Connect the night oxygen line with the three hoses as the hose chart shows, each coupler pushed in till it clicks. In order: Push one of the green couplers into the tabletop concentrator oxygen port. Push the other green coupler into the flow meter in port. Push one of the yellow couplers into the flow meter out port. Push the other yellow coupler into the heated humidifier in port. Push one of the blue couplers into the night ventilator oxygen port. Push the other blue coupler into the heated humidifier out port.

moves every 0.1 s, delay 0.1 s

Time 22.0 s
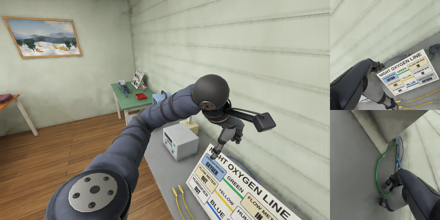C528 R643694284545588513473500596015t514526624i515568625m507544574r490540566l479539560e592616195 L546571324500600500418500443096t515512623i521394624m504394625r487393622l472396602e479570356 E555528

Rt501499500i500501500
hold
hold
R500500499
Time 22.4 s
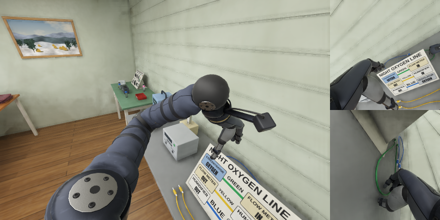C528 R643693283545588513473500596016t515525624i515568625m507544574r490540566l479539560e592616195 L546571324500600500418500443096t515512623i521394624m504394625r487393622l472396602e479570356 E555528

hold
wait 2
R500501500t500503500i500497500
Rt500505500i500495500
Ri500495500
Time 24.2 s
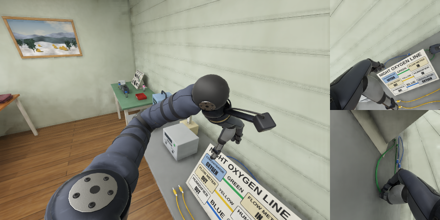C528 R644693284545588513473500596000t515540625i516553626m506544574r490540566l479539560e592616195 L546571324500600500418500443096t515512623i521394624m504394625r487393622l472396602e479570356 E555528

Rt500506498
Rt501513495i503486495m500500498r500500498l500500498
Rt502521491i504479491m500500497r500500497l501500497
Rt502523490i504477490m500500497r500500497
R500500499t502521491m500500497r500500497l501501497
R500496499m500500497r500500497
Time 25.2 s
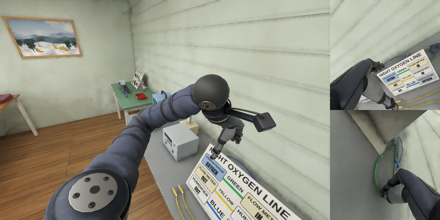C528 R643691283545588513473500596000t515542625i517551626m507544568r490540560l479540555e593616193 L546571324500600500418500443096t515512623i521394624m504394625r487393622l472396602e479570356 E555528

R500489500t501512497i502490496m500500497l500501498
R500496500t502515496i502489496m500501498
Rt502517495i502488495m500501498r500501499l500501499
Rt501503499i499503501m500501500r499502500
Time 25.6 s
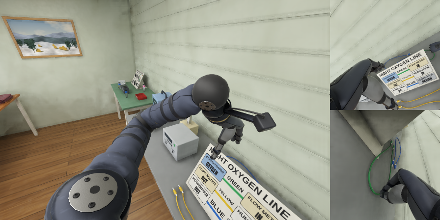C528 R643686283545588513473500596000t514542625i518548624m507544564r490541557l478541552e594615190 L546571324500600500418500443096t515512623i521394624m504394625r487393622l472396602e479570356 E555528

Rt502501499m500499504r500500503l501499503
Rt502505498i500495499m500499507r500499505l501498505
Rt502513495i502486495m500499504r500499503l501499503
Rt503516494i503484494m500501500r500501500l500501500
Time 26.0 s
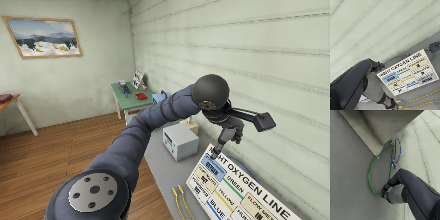C528 R643686283545588513473500596000t514543625i517551626m507544567r490541560l479540554e594615190 L546571324500600500418500443096t515512623i521394624m504394625r487393622l472396602e479570356 E555528

Rt501503499i500499499m500500499r500501499l500500499
Rt502500500i500502501m500500502r500500502l500499502
Rt504516494i503486494m500499503r500499503
R500500501t504521491i504479491m500500501r500499501l500500501
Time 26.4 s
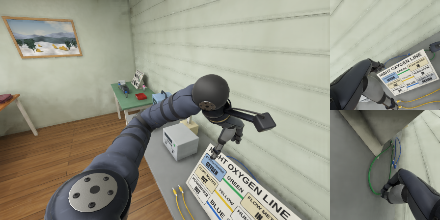C528 R643686283545588513473500596000t513542625i517551625m507544568r490542561l479540555e594615190 L546571324500600500418500443096t515512623i521394624m504394625r487393622l472396602e479570356 E555528

R499500508t503514494i502486494m500500501r500499500
R498501515t503502499i499497498m500500502r500500502l500500502
R497503516t503493501i497506500m500500504r500500502l500499503
R498505514t504491502i496508501r500500502
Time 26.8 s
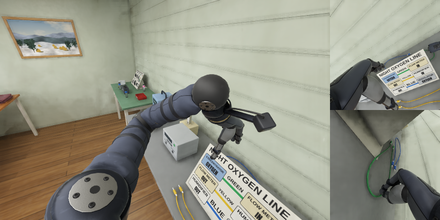C528 R643686287545588513473500596000t512546623i521548625m507544571r490540563l479540557e594615194 L546571324500600500418500443096t515512623i521394624m504394625r487393622l472396602e479570356 E555528

R500506510t504494501i498506501r500500502
R501507506
R501510503i499501500
R501512502
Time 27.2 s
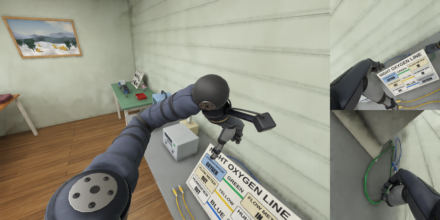C528 R643689291545588513473500596000t515538624i517556626m507544574r490540565l478539559e592615200 L546571324500600500418500443096t515512623i521394624m504394625r487393622l472396602e479570356 E555528

R500508501
hold
hold
hold
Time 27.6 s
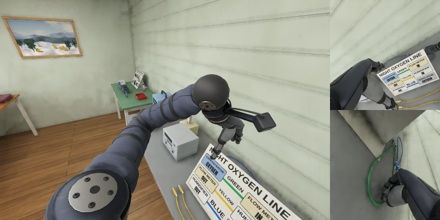C528 R643692292545588513473500596000t515538624i516556625m507544574r490541566l478539559e590615203 L546571324500600500418500443096t515512623i521394624m504394625r487393622l472396602e479570356 E555528

R500500499
R502501496
R504503493
R506504489
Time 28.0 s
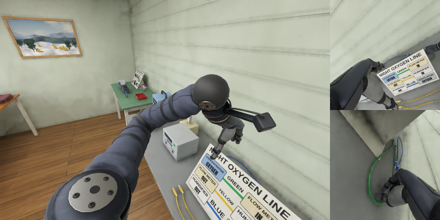C528 R643693291545588513473500596000t515538624i516556625m507544574r490541566l478539559e591615203 L546571324500600500418500443096t515512623i521394624m504394625r487393622l472396602e479570356 E555528

R507503486
R508502484
R509502484
R510501484i500499500
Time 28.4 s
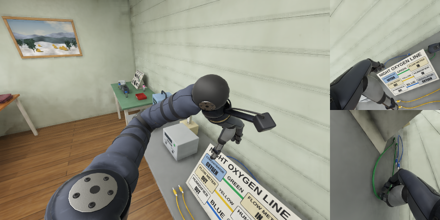C528 R646693286545588513473500596000t515538624i516557626m507544574r490541566l478539559e591616200 L546571324500600500418500443096t515512623i521394624m504394625r487393622l472396602e479570356 E555528

R510501484i500498500
R509501484
R509501484
R508501484
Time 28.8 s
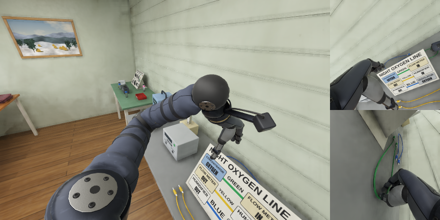C528 R650693278545588513473500596000t515538624i516556626m507544574r490541566l478539559e592616195 L546571324500600500418500443096t515512623i521394624m504394625r487393622l472396602e479570356 E555528

R509501484
R510501484i500498499
R509501485
R508500487
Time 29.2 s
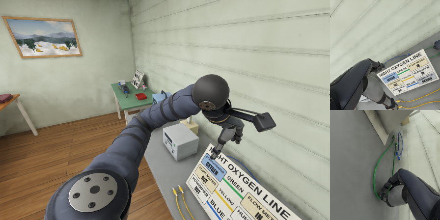C528 R654693272545588513473500596000t515538624i516555625m507544574r490541566l478539559e593616191 L546571324500600500418500443096t515512623i521394624m504394625r487393622l472396602e479570356 E555528

R506500490
hold
R501500499i500501500
R500500500
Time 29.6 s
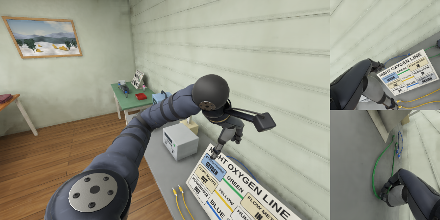C528 R656693268545588513473500596000t515538624i516555625m507544574r490541566l478539559e593616189 L546571324500600500418500443096t515512623i521394624m504394625r487393622l472396602e479570356 E555528

hold
R500500499
R503501495500501500500i500501501
R507501491499502500500
R510501485499503501500
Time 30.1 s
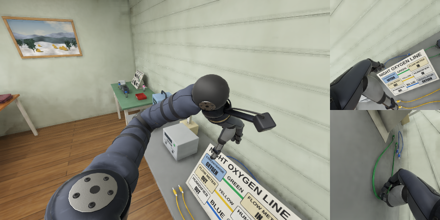C528 R656693268545588513473500596000t515538624i516556625m507544574r490541566l478539559e593616189 L546571324500600500418500443096t515512623i521394624m504394625r487393622l472396602e479570356 E555528

R512501481500503501500
R512501480500503501500
R511501481499504501500i500498499
R510501482499504501500
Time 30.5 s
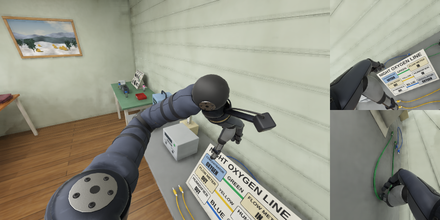C528 R660693261545589511477500597000t515538624i516557626m507544574r490541566l478539559e594615186 L546571324500600500418500443096t515512623i521394624m504394625r487393622l472396602e479570356 E555528

R509501484500504501500
R507500485500505501500
R507500485499506501500
R506500486499508502500
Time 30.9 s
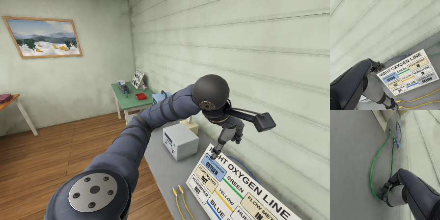C528 R665693253543590507484500599000t515538624i516556625m507544574r490541566l478539559e595615182 L546571324500600500418500443096t515512623i521394624m504394625r487393622l472396602e479570356 E555528

R504500487500510503500
R502500486500510503500
R501501486500510503500
R500501486500511503500
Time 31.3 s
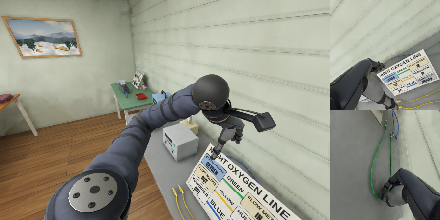C528 R666693247541591501498500600000t515538624i516556625m507544574r490541566l478539559e595614177 L546571324500600500418500443096t515512623i521394624m504394625r487393622l472396602e479570356 E555528

R499500487500511503500
R497501487500511503500
R496501489500511503500
R495501490500511503500
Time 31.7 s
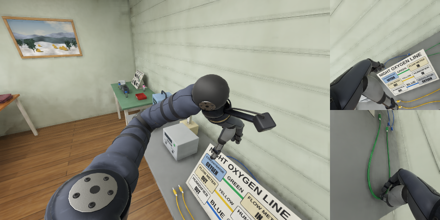C528 R666693242537593495512500599000t515538624i516556625m507544574r490541566l478539559e594614171 L546571324500600500418500443096t515512623i521394624m504394625r487393622l472396602e479570356 E555528

R494500491501511504500
R493501491501510504500
R492501491501510503500
R491500491502511504500t501499501
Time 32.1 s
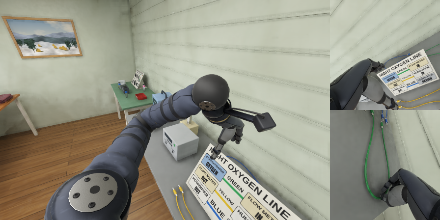C528 R663693237530595490530500595000t514539624i516556625m507544574r490541566l478539559e592615166 L546571324500600500418500443096t515512623i521394624m504394625r487393622l472396602e479570356 E555528

R490501491502511504500t501498501
R490501491501510504500
R490501490501510504500i500501500
R489501490501511504500t502497501
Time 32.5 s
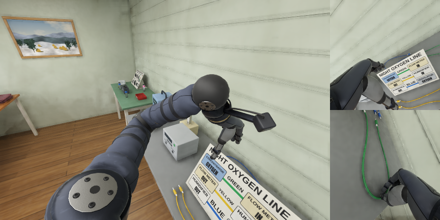C528 R659693233523597489545500589000t514540624i516555625m507544574r490541566l478539559e589617162 L546571324500600500418500443096t515512623i521394624m504394625r487393622l472396602e479570356 E555528

R488501491501511503500t502496501
R487501491502510503500
R486501491503510503500t502496501
R485501491503511503500t502496501
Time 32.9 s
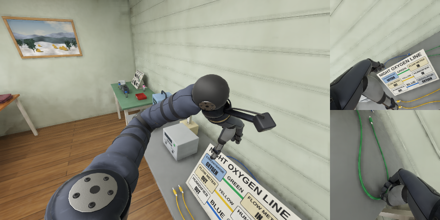C528 R653693229517598488558500581000t514539624i516556625m507544574r490541566l478539559e583620157 L546571324500600500418500443096t515512623i521394624m504394625r487393622l472396602e479570356 E555528

R484502491502511504500t502496501
R483502492502510504500
R483501492502510503500t502495501
R485501493502509503500
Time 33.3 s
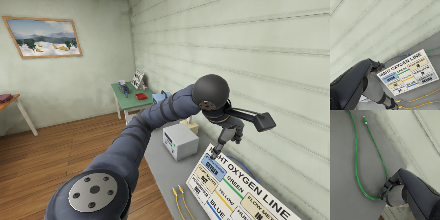C528 R648693226511599490569500572000t515539624i516556625m507544574r490541566l478539559e577623153 L546571324500600500418500443096t515512623i521394624m504394625r487393622l472396602e479570356 E555528

R489502495502506502500
R493502497501503501500
hold
Rt500496501
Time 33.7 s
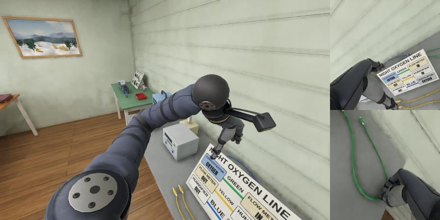C528 R642693223507599492577500564000t516538624i516556625m507544574r490541566l478539559e572625150 L546571324500600500418500443096t515512623i521394624m504394625r487393622l472396602e479570356 E555528

hold
R500498500500500500500t500494502i500502500
R499489501t500493502
R498480504500500501500t500495501i500503500
R497475510504503503500t499500499
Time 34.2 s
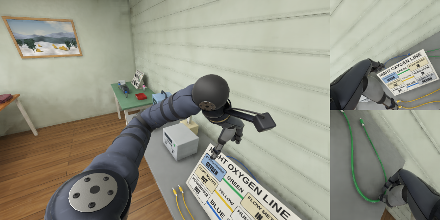C528 R642691223507599492578500563003t516533626i516557625m507544574r490541566l478539559e572624150 L546571324500600500418500443096t515512623i521394624m504394625r487393622l472396602e479570356 E555528

R498473516508506505500i499502500
R500476526510507507500
R504479535511508507500t500499499i499503500
R506484541511509507500
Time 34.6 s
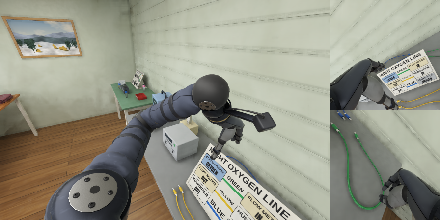C528 R641680231500600501582499557004t515533625i516560625m507544574r490541566l478539559e574624152 L546571324500600500418500443096t515512623i521394624m504394625r487393622l472396602e479570356 E555528

R507487543511509508500t500498500i500503500
R508489543511508507500t500498500
R508491542511507506500t500497500i500503500
R507492541510506505500
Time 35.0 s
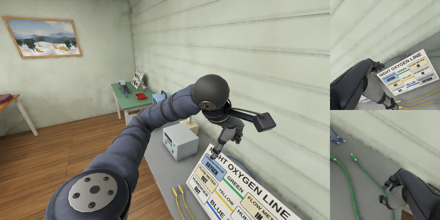C528 R644674249490598519589500546007t515531624i516563625m507544574r490541566l478539559e576628166 L546571324500600500418500443096t515512623i521394624m504394625r487393622l472396602e479570356 E555528

R505493541509505504500t500497500i499503500
R504494542509504503500
R503495542509504503500t500497500i499503500
R503496543509504503500i500502500
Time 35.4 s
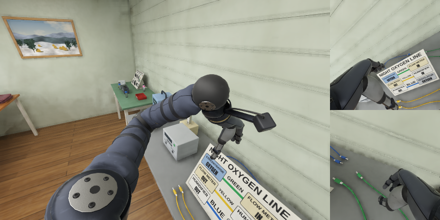C528 R646671269485593534592501539012t515528624i515565625m507544574r490541566l478539559e578628182 L546571324500600500418500443096t515512623i521394624m504394625r487393622l472396602e479570356 E555528

R502496544509504503500t500497500i500503500e504494532
R502497545509504503500e509489529
R502498545509504503500t500498500i500503500
R501499538507503502500
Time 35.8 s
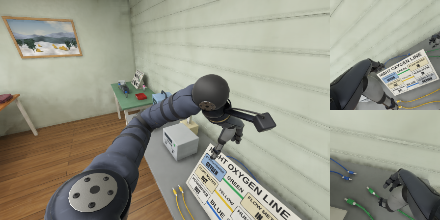C528 R647669288483587547594501534016t515525624i515568625m507544574r490541566l478539559e581625196 L546571324500600500418500443096t515512623i521394624m504394625r487393622l472396602e479570356 E555528

R500499529505502501500
R501499515503502501500
R500499504
R500500499
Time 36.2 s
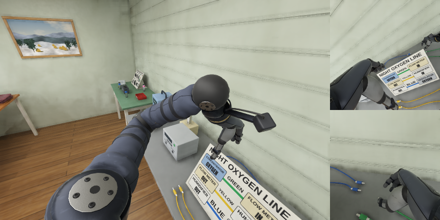C528 R648668302482582554595501530018t514524624i515570625m507544574r490541566l478539559e581622206 L546571324500600500418500443096t515512623i521394624m504394625r487393622l472396602e479570356 E555528

hold
hold
R500505500e502505498 L500505501e500505500
R500513500e502513498 L500513500e500513500
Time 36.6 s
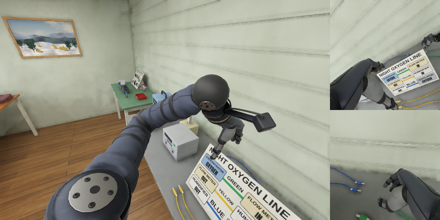C528 R648668302482582554595501530018t514524624i515570625m507544574r490541566l478539559e581622207 L546571324500600500418500443096t515512623i521394624m504394625r487393622l472396602e479570356 E555528

R500520500e500520499 L500520500e500520500
R500524500e499522501 L500524500e499524500
R500527500e499521501 L500527500e497525500
R500524500e500520500 L500524500e498522500
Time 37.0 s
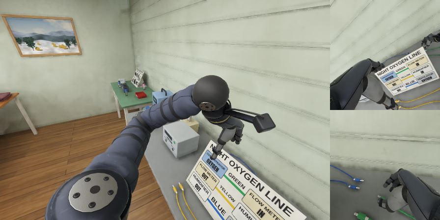C528 R648669302482582554595501530018t514524624i515570625m507544574r490541566l478539559e581623207 L546572325500600500418500443096t515512623i521394624m504394625r487393622l472396602e479572356 E555528

R500520500e500520500 L499520500e500520500
R500515499e500521499 L500515499e503518500
R500508500e500516498 L500508499e504511500
hold
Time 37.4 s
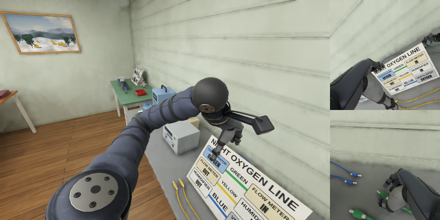C528 R648669302482582554595501530018t514524624i515570625m507544574r490541566l478539559e581622206 L546572324500600500418500443096t515512623i521394624m504394625r487393622l472396602e478571356 E555528

hold
R499500499
hold
Ri500499500
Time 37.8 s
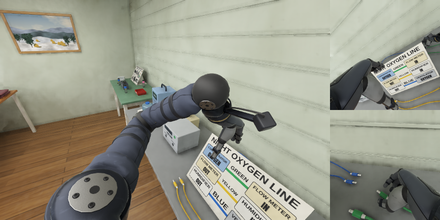C528 R648668302482582555595501530018t514524624i515570625m507544574r490541566l478539559e582622206 L546571324500600500418500443096t515512623i521394624m504394625r487393622l472396602e479570356 E555528

R501504499500504500500t501504500i501497500
R501508499500509500500t501501500i500499500
R499509500500511499500t501504499i500496499
R499509500500512499500t500499500i499500500
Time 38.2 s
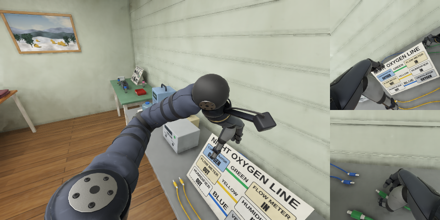C528 R648669301485582555597501526016t515526624i516569625m507544574r490541566l478539559e579623207 L546571324500600500418500443096t515512623i521394624m504394625r487393622l472396602e479570356 E555528

R499509499500512500500t500503500i500497500
R500509499500512500500t500509498i501492498m500500498r500500498l501501498
R500506500500508499500t501517495i502484495m500500497r500500497
Rt500496501i500503501m500500501r500500501l500500501
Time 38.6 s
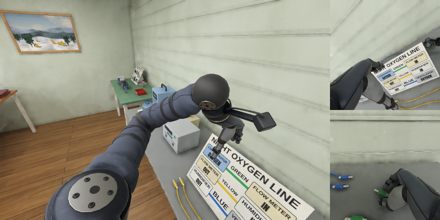C528 R648674301496582557600500506009t515530623i516565625m507544573r490541565l479539559e573625211 L546571324500600500418500443096t515512623i521394624m504394625r487393622l472396602e479570356 E555528

Ri499509503r500500502
R500500499t499487503i498512503
Rt499495501i499504501
Rt500499500
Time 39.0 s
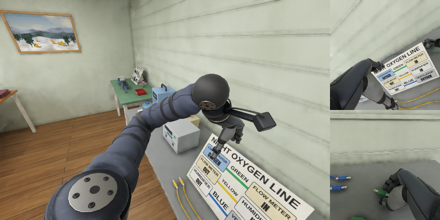C528 R648674301498582557600500504014t515527624i515568626m507544574r490541566l479539560e572625212 L546571324500600500418500443096t515512623i521394624m504394625r487393622l472396602e479570356 E555528

Ri500499500
R500500500
R500501500
R501502500500501501500
R501502500
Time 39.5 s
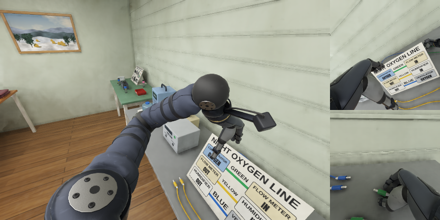C528 R648675301498582557600500504015t515526624i515568626m507544574r490541566l479539560e572625212 L546571324500600500418500443096t515512623i521394624m504394625r487393622l472396602e479570356 E555528

R500502500
R500503500
hold
R499500500
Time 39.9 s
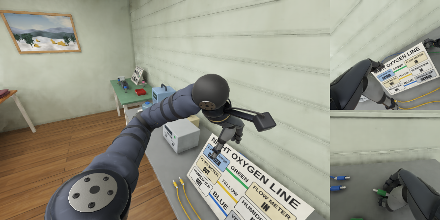C528 R649675301498582557600500503015t515525624i515568626m507544574r490541566l479539560e573625212 L546571324500600500418500443096t515512623i521394624m504394625r487393622l472396602e479570356 E555528

hold
R500500500
Ri500500499
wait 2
Rt500505500i500497500
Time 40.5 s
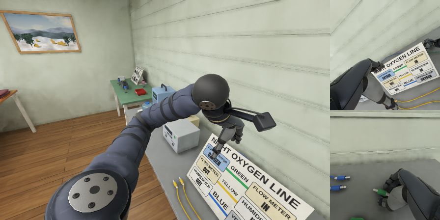C528 R648675301498582557600500503015t515526624i515568625m507544574r490541566l479539560e572625212 L546571324500600500418500443096t515512623i521394624m504394625r487393622l472396602e479570356 E555528

hold
hold
Rt500504500i500497500
Rt499504500i500497500
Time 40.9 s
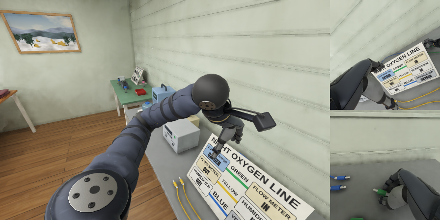C528 R648675301498582557600500503009t516530624i515565625m507544574r490541566l479539560e572625212 L546571324500600500418500443096t515512623i521394624m504394625r487393622l472396602e479570356 E555528

Rt499504500i500497500
Rt499504500i500497500
Rt500504500i500497501
Rt500500499i500496500
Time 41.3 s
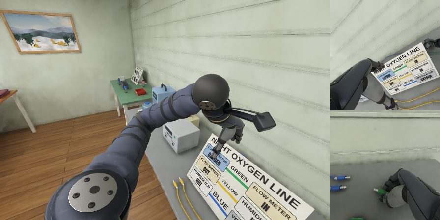C528 R649675301498582557600500503004t515534625i515562625m507544574r490541566l479539560e572625212 L546571324500600500418500443096t515512623i521394624m504394625r487393622l472396602e479570356 E555528

Rt501510497i502491497m500500499r500500499l500500499
Rt503526489i505476489m500500497r500500497l501500498
Rt505540479i507465479l501500497
Rt506541476i508464477m500500497r500500497
